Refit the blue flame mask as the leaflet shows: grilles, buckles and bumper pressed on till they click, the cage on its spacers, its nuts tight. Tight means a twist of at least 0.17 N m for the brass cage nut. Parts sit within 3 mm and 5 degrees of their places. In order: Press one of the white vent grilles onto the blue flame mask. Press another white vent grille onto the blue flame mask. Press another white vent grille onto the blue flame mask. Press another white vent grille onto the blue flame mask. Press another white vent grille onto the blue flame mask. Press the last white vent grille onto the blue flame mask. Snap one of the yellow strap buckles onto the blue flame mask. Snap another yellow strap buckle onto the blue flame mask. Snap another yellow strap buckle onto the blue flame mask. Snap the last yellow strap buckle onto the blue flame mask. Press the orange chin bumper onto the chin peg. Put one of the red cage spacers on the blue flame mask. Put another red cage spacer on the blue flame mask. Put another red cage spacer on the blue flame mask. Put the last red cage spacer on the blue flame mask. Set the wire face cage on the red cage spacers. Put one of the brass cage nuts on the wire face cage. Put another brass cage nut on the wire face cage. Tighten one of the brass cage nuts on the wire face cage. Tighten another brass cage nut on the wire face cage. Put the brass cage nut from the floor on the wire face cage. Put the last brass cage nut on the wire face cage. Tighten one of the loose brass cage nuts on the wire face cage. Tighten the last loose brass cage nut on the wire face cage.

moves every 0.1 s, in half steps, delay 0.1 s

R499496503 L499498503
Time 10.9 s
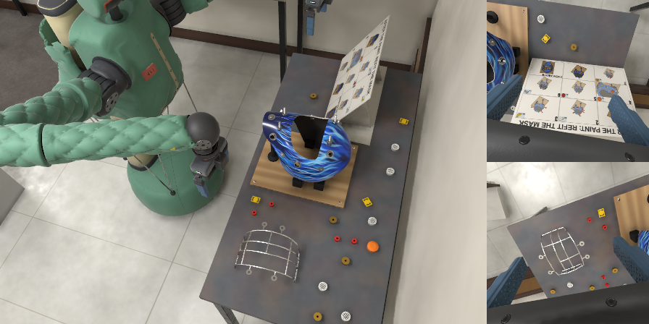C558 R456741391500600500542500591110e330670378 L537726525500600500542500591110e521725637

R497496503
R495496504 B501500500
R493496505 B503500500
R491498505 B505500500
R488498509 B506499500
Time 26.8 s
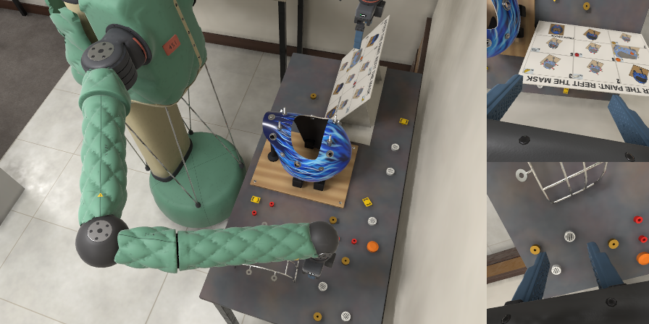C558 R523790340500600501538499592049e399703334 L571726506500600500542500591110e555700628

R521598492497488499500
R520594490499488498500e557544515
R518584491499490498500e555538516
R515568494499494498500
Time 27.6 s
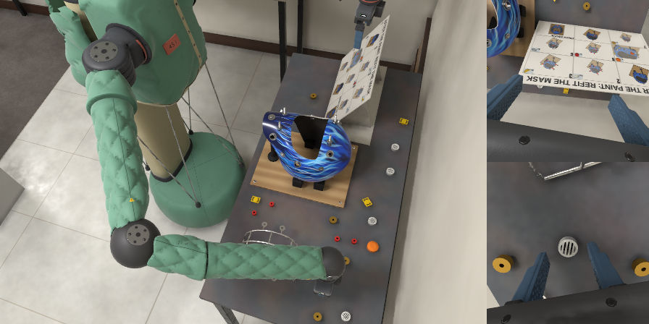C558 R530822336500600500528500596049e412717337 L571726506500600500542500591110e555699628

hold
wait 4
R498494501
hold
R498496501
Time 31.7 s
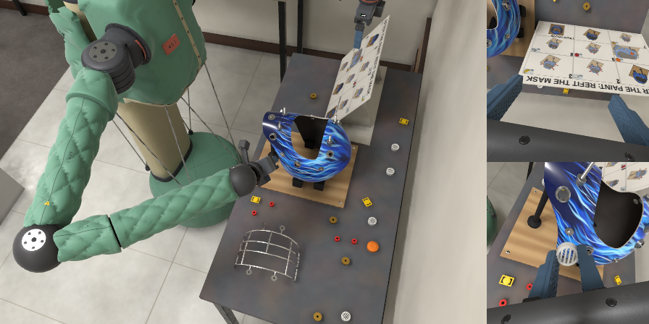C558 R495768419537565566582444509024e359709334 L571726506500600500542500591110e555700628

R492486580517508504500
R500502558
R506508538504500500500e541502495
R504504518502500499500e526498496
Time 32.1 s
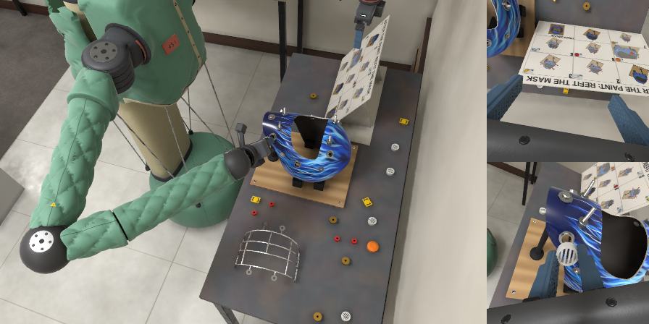C558 R492765436540557572584446495024e363711333 L571726506500600500542500591110e555700628

Re515502499
hold
hold
hold
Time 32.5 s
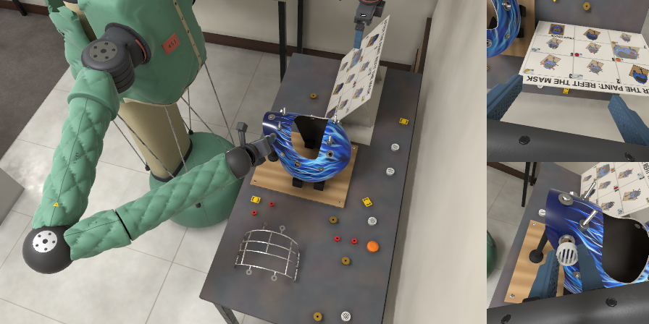C558 R493766437541556572584446494024e365711333 L571726506500600500542500591110e555699628

hold
R501498504
R500500504
hold
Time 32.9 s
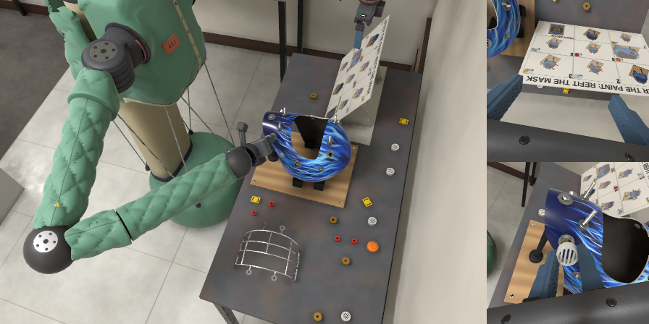C558 R493766437540556572584446495024e365711333 L571726506500600500542500591110e555699628

hold
hold
R508508516
R515518529
R515520529
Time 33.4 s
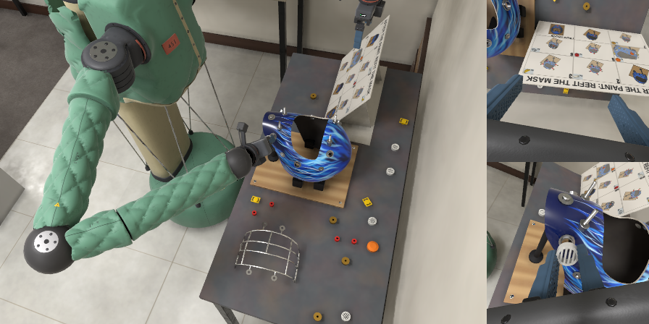C558 R494767438540556572584446494024e366711333 L571726506500600500542500591110e555699628

R510514522
R507510519
R504508518
R505504513
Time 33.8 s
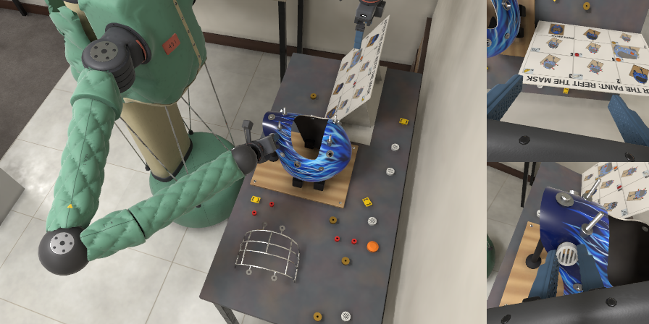C558 R496771443540556572584447495024e373713333 L571726506500600500542500591110e555699628

hold
hold
hold
Le502482493
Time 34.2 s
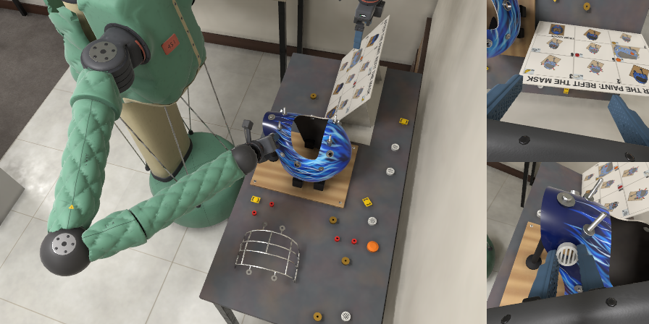C558 R496771443540556572584446495024e374713333 L571726506500600500542500591110e555700628

Le498462501
Le496450501
Le496448500
Le495446498
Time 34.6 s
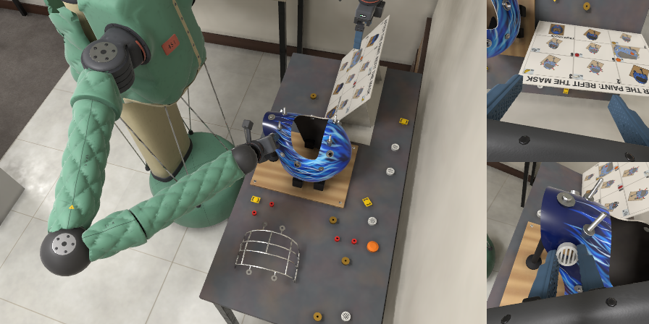C558 R496771443540556572584446495024e374713333 L571726506500600500542500591110e554692629

Le494446496
Le493448494
Le493448492
Le493448492
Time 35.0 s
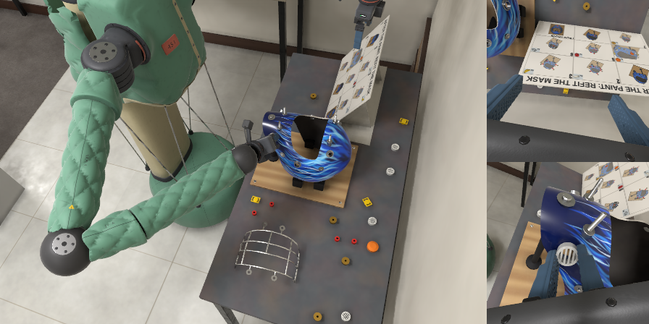C558 R496771443540556572584447495024e374713333 L571726506500600500542500591110e551680631

Le492446490
Le491446488
Le490446485
Le489446483
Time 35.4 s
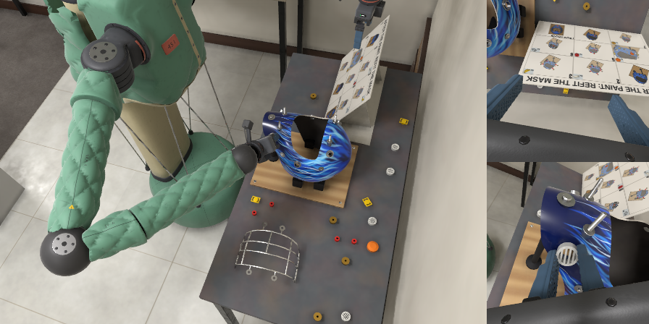C558 R496771443540556572584447495024e374713333 L571726506500600500542500591110e549668631

Le488446481
Le488446481
Le488446479
Le486444475
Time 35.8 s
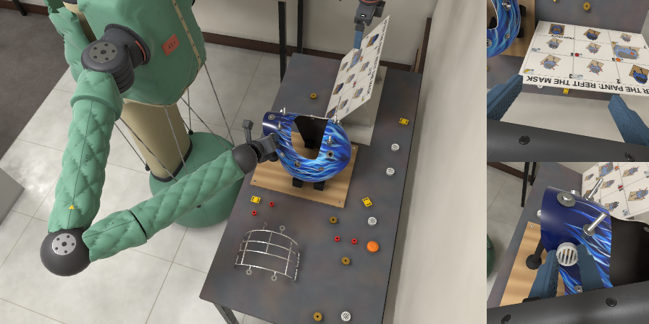C558 R496771443540556572584447495024e374714333 L571726506500600500542500591110e545656629

Le486446473
Le484444470
Le484442468
Le483444466
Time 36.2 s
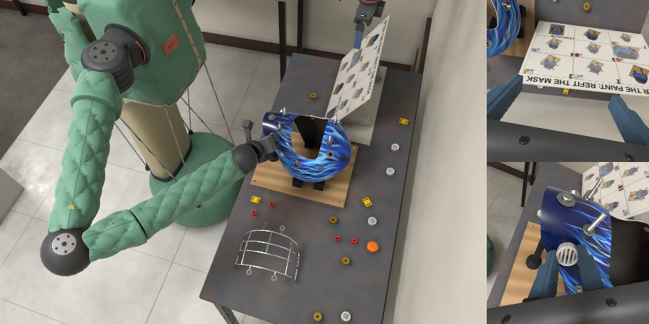C558 R496771443540556572584447495024e374714333 L571726506500600500542500591110e540643626

Le480442463
Le479444461
Le481450460
hold
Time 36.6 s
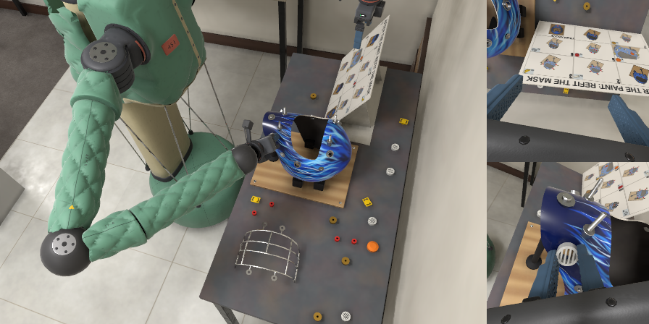C558 R496771443540556572584447495024e374714333 L571726506500600500542500591110e535631621

hold
hold
R503498507
R502498506499500498514
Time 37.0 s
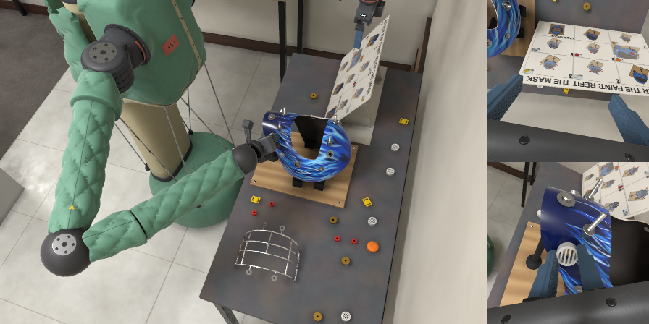C558 R496771443540556572584447495024e374714333 L571726506500600500542500591110e533627619

R501496504499500498509
hold
hold
R496496500 L498494501500500500460
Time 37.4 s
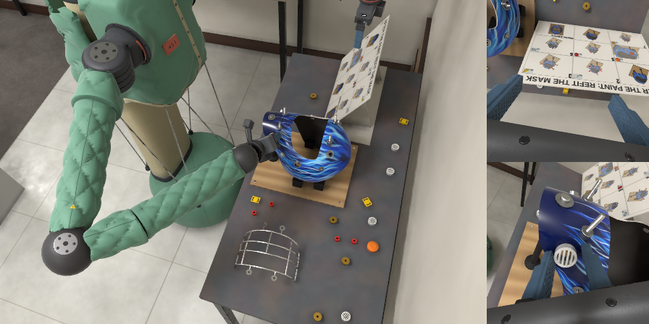C558 R497771444540556572584446495033e374714333 L571726506500600500542500591110e533627619

R490488491 L504478494500500500460e514512491
R485478476500500500512 L513468484500496500460e526530490
R482464451498500501500 L532500466498484501460e553564476
R485458433496500501514 L547546450496470500472e573594462
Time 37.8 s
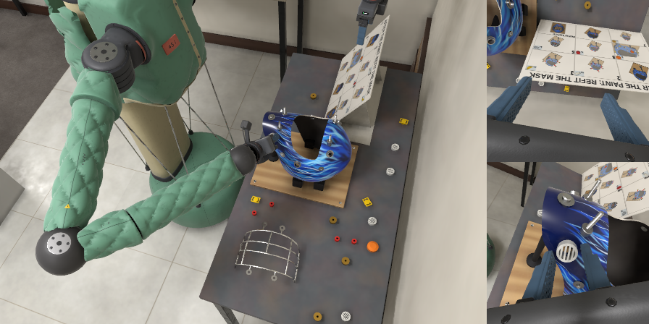C558 R495770442540556572584446495033e370713333 L572723505500600500542500591089e534629619

R508470420489500506500 L554576445492456501500e575606455
R537488418482498509500 L551586449491446504500e559584448
R567510428476496509500 L549590449491442504500
R581530444474498510500e600494494 L547586448491442504500e543564439
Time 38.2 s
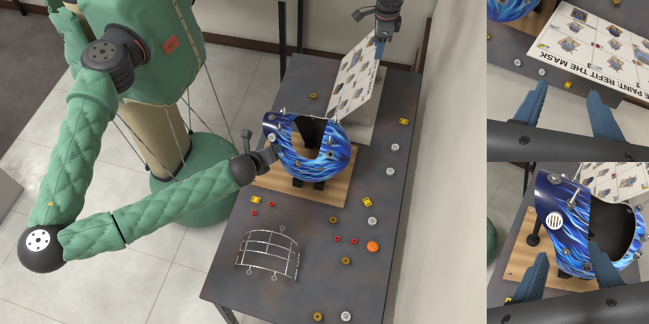C558 R495763426539561569586448498050e364709333 L582733494500600496517504598050e547647612

R589542458474498510500e619494498 L544584451491442504500e543576443
R594546465472498511500e627498503 L544586451491440504500
R593548469471498513500e634498509 L546584451491440505500
R593548469473498512500e632494515 L546582451491442505500
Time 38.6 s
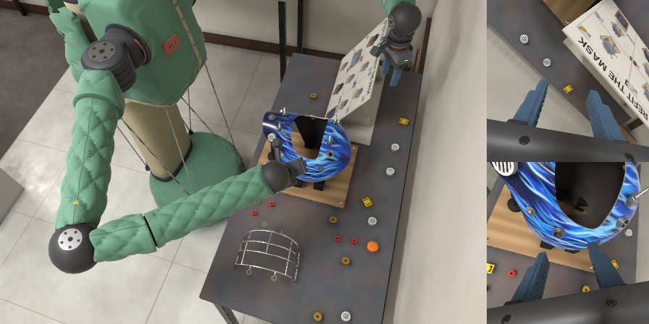C558 R516772413531577556590457510050e384707332 L593755481499599490469509595050e555658601

R593546469474496510500e627498520 L543586456490444508500
R597544468472496511500 L541588457490442508500
R592546467472498511500 L534596466492442507500
R595544468472498511500e631500540 L527600470491442510500e523588448
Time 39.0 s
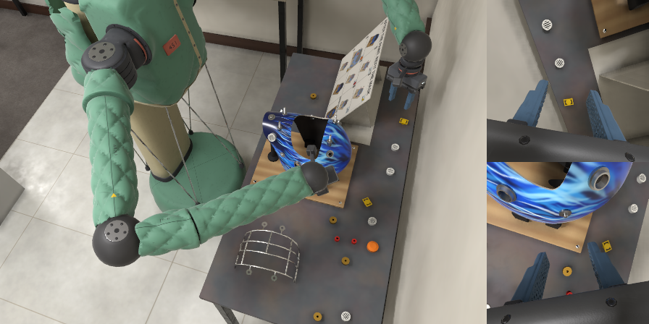C558 R536783405522589540593468520050e409706336 L603774470498599484432511572050e559669588

R592546467473496512500e631500547 L520602480491444510500e521602466
R591548470473496512500e629506554 L517604487492444512500e516594464
R589556471473496512500 L509608490492444512500
R585562470473496512500 L505604492492448512500
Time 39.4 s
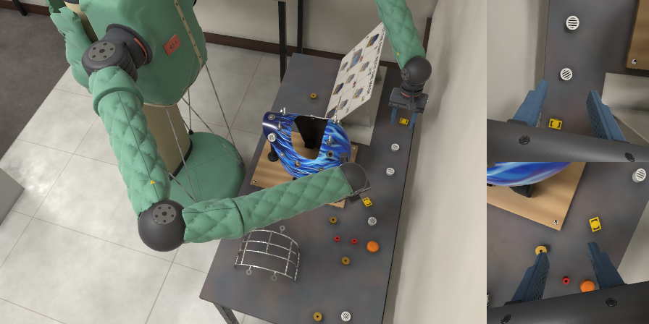C558 R554792398513596526594480527050e434705344 L608793465498598478410507542050e563685582

R576572474474498510500e619530573 L503590497495462508500
R564578478476498509500e609538574 L502572499498478505500
R544576486481498507500e584544564 L500550500499490503500
R525570493487498505500e560546552 L498534501498496501500
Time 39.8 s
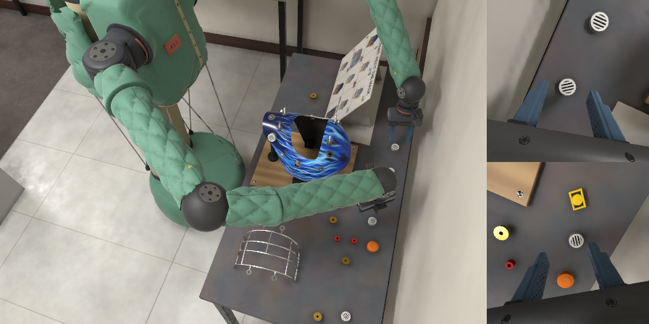C558 R573809391502600506595496532050e456709357 L610817463498596474400500509050e564696577

R509550496 L496512501
R501532502 L496502501
R498514501
hold
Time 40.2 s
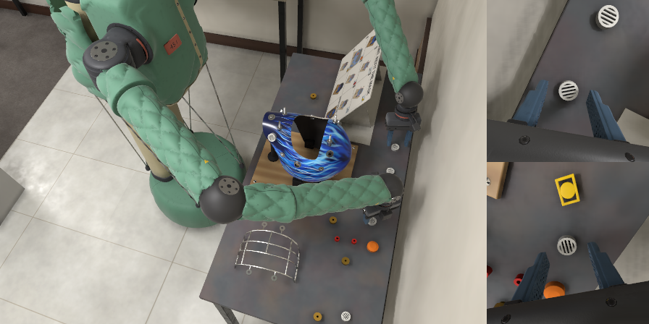C558 R577821390500600500595500533050e462715363 L610822463498596473400500507050e564699576

hold
hold
hold
L496496501
R496496500 L496494500
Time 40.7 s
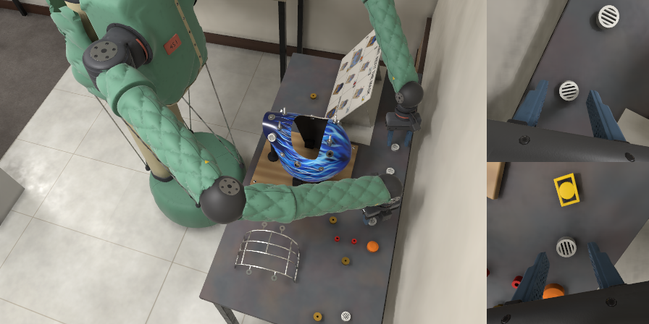C558 R577822390500600500594500533050e463715363 L610822463498596473400500508050e564699576

L496494501
hold
R498496501
L498496501
L498498501
L496510500
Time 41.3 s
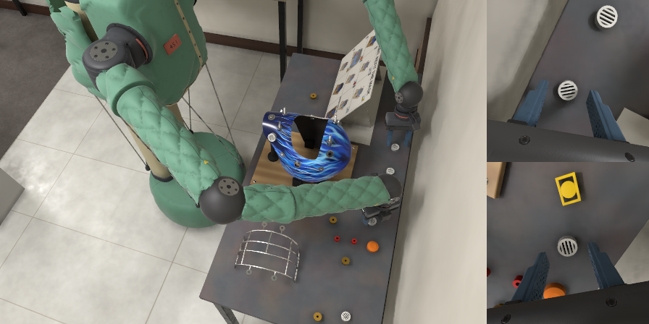C558 R577822390500600500594500533050e462715363 L610821463498596473400500508050e564699576

L495524498
L495526498
L498516501499498498460
L499504503499498498460
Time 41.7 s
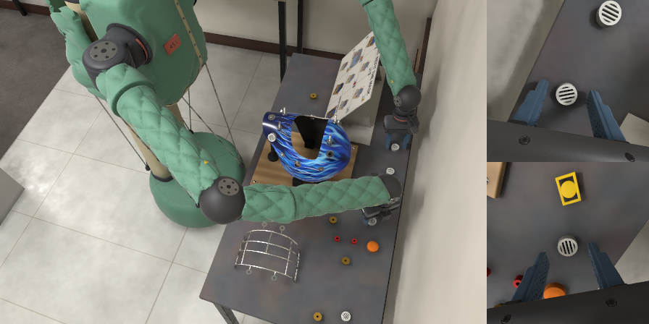C558 R577822390500600500595500533050e462715363 L609826463498596473400500508050e564702575

L499498503500500500460
L498496501500500500476
L498492501
L498470501
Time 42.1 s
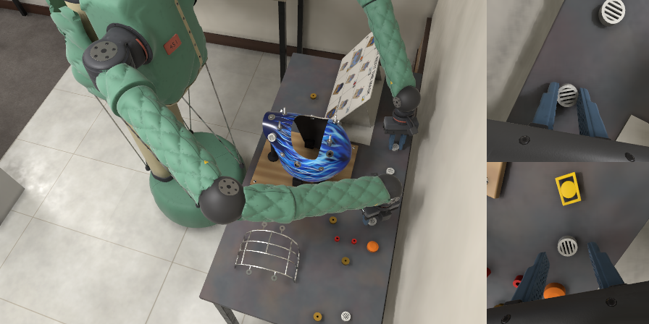C558 R577822390500600500595500533050e462715362 L609827463498596473400500507024e564703575

L496442501499504498500
L496410501497514499500
L495390504495524498500e498472524
L493376505491536493500e497468533
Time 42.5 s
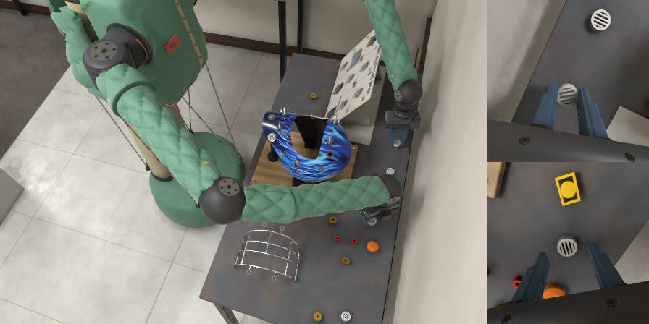C558 R577822390500600500594500533050e462715362 L609816463498596472401501511024e564697578

L487378500490548491500
L484384504488552490500
L481384505485552489500
L473382508484554487500e494488541
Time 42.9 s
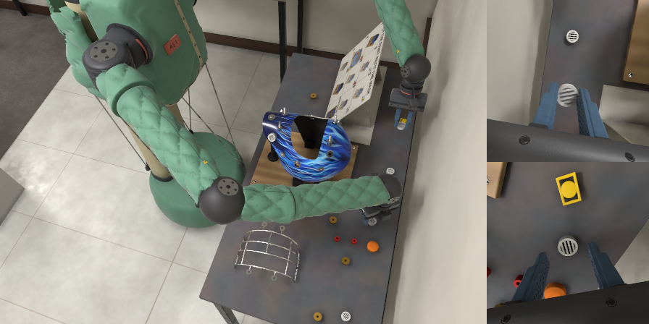C558 R577822390500600500595500533050e462716362 L607793463495594467408508538024e563688590

L463384510484554487500
L451390512484552487500
L442398516484550485500
L426412519481552484500e489504551
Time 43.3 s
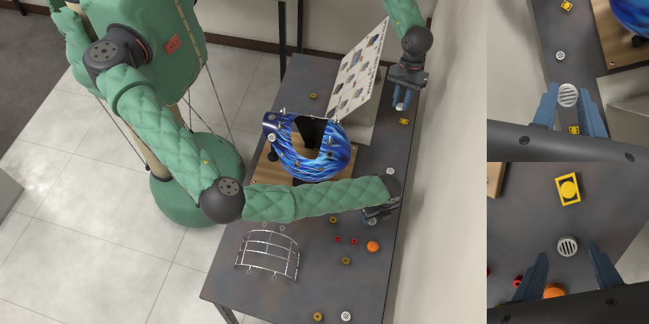C558 R577822390500600500595500533050e462716362 L599766466489590458435525572024e560683603

L409432526481552484500e488510554
L397456528481550484500e487516552
L389470529480550482500e487524552
L386484526480548480500e487532552
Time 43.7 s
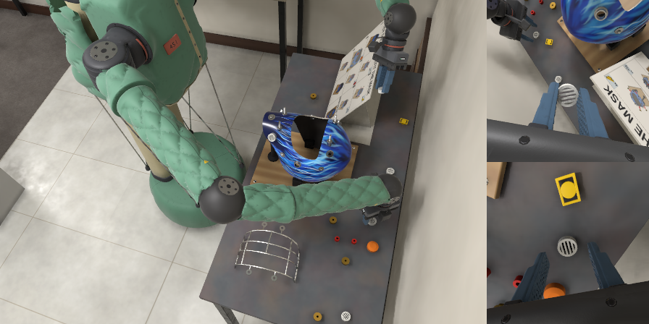C558 R577822390500600500594500533050e462716363 L581751471483586451470543585024e556682618

L385492524479548478500e488534547
L380502528479548478500e488536541
L383504529477548479500e487538539
L383510529476546477500e486540542
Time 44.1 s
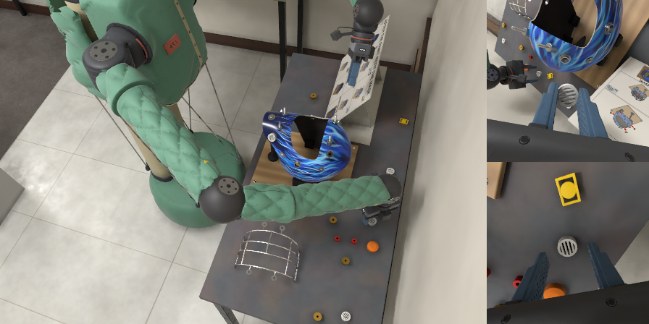C558 R577822390500600500594500533050e462716363 L557749477479581445509558581024e552686631

L385516529476544475500e486542537
L386522526476544475500e488544530
L384528522476544475500e491544527
L388532514476540477500e497540508
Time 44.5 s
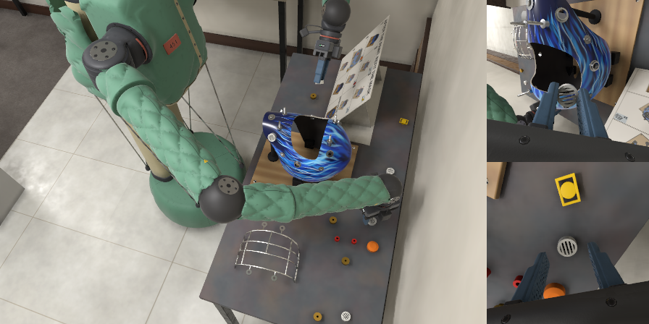C558 R577822390500600500594500533050e462716363 L536752483474575439542565563024e548694642

L392538502479534478500e506536493
L410542489485524484500e517532470
L433540476490514491500e524524455
L460530472
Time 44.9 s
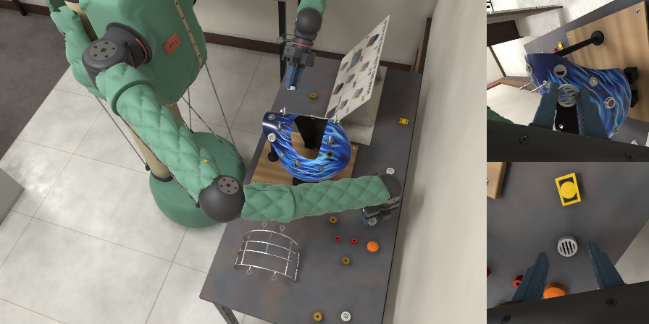C558 R577822390500600500595500533050e462716363 L511761484469569435568564536024e548700642

L481520477499502498500
L491508486
hold
hold
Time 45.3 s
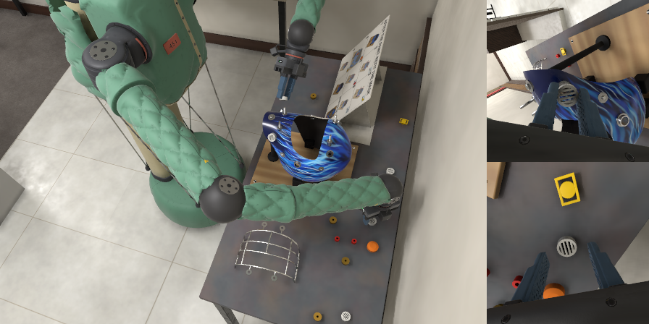C558 R577822390500600500594500533050e463716363 L506766480469569435571563532024e552703635

hold
hold
hold
hold
L497500497
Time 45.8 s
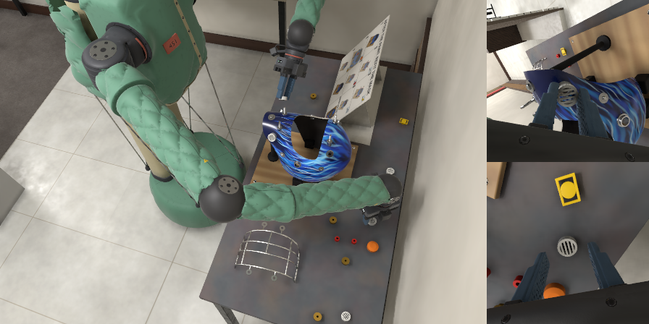C558 R577822390500600500595500533050e463716363 L506766480469569434571563532024e552702635

hold
hold
hold
L493508481
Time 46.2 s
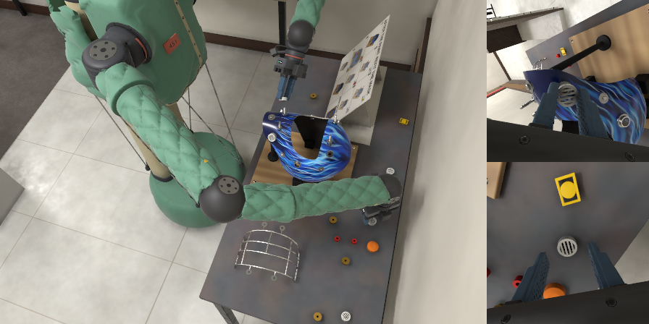C558 R577822390500600500595500533050e463716363 L506766479469569434570563532024e552703635

L491518465
L493518464500498500500
L495512474
L493510481
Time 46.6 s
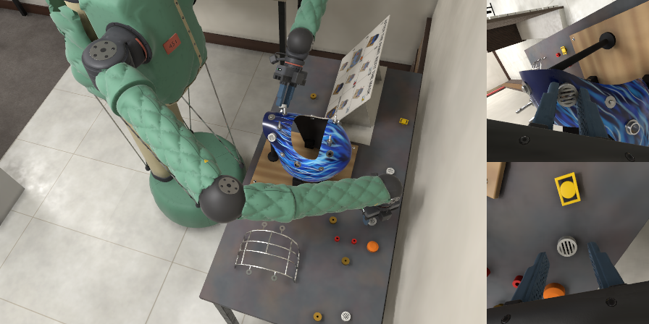C558 R577822390500600500594500533050e463716363 L505769474469569434570563533024e555705628

L492508486
L495504491
hold
hold
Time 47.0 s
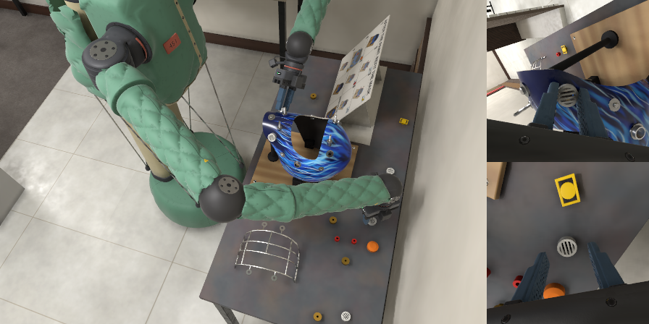C558 R577822390500600500594500533050e463715363 L505771471469569434570563533024e556706625

hold
R497514499 L496500500
R498528501 L496498501
R497528503
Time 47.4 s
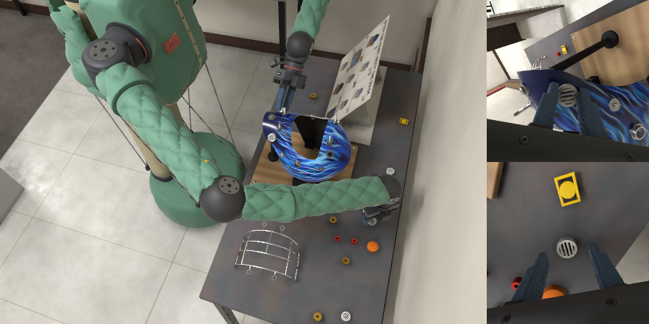C558 R577824390500600500595500533050e463716363 L505771471469569434570563533024e556706625

R497514503500500500460 L496498501500500500515
R498504501500500500460 L496498501500500500509
R498498501500500500460
R498496501500500500474
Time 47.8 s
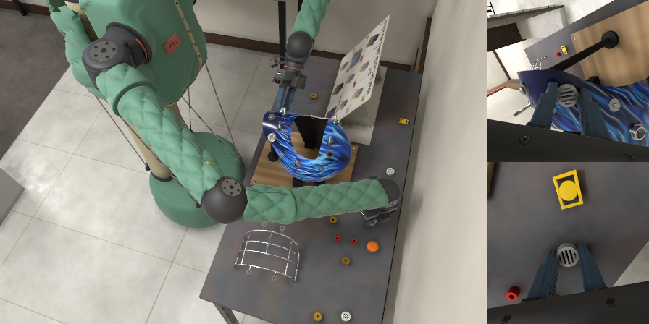C558 R577828390500600500595500533026e463719364 L504771471469569434570563533033e556706625

R498492501 L496496501
R496472501 L499490513e497492508
R493448503503502501500e504484500 L501480530500500500512e491486527
R484426508512514504500e497480493 L503476554506498504500e479488553
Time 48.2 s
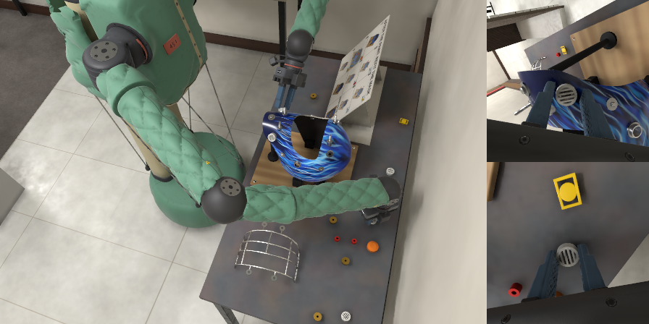C558 R577824390500600500595500533026e463718364 L505770474469569434570563533033e555705627

R475412514523524510500e487484488 L507484574513494512517e470488567
R468414518531530514500e482492486 L504516573527486522500
R467422521532532516500 L500552558539480530500
R464430522531534520500 L498576541547476534500
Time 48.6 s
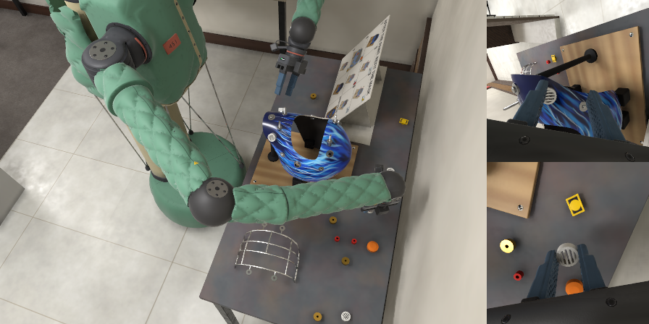C558 R571807394494598517599503515026e458712359 L506771488466574442560565547050e549702640

R460432526532534522500 L496582534550474530500
R461432527530532523500 L495580532550474526500
R459428526531530525500e486502490 L494580534550472524500e521506454
R457428529530528527500 L493580533551470521500e525504441
